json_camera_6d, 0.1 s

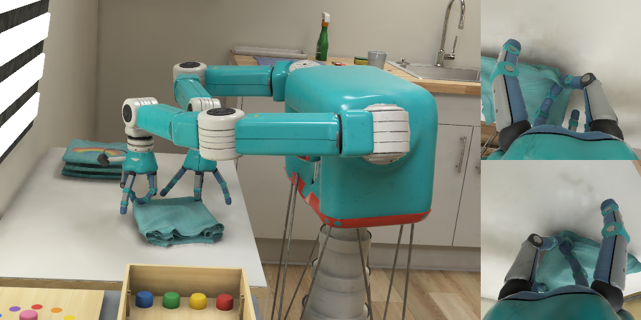R -104 92 1697, -9 96 27, -4 26 -96, 0, tips 0 -7 121, 75 0 122, 0 5 118, -85 0 118. L -240 97 1643, -6 96 26, -94 -14 30, 1, tips 0 9 121, 75 0 122, 0 -5 118, -76 0 122. Base. Camera 1343, 8 -96 -28
{"right": {"position": [-0.104, 0.092, 1.697], "rotation": [0.995, 0.099, -0.018, -0.044, 0.264, -0.963], "gripper": 0.000, "thumb": [0.000, -0.007, 0.121], "index": [0.075, 0.000, 0.122], "middle": [0.000, 0.005, 0.118], "ring": [-0.085, 0.000, 0.118]}, "left": {"position": [-0.240, 0.097, 1.643], "rotation": [-0.331, 0.228, -0.916, -0.941, -0.144, 0.305], "gripper": 0.001, "thumb": [0.000, 0.009, 0.121], "index": [0.075, 0.000, 0.122], "middle": [0.000, -0.005, 0.118], "ring": [-0.076, 0.000, 0.122]}, "base": [0.000, 0.000, 0.000]}

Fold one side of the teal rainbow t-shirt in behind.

{"right": {"position": [-0.103, 0.083, 1.694], "rotation": [0.995, 0.096, -0.019, -0.046, 0.283, -0.958], "gripper": 0.000, "thumb": [0.000, 0.015, 0.102], "index": [0.076, 0.000, 0.122], "middle": [0.000, -0.022, 0.093], "ring": [-0.085, 0.000, 0.117]}, "left": {"position": [-0.239, 0.089, 1.640], "rotation": [-0.331, 0.225, -0.916, -0.940, -0.162, 0.300], "gripper": 0.000, "thumb": [0.000, -0.014, 0.102], "index": [0.075, 0.000, 0.122], "middle": [0.000, 0.023, 0.093], "ring": [-0.076, 0.000, 0.121]}, "base": [0.000, 0.000, 0.000]}
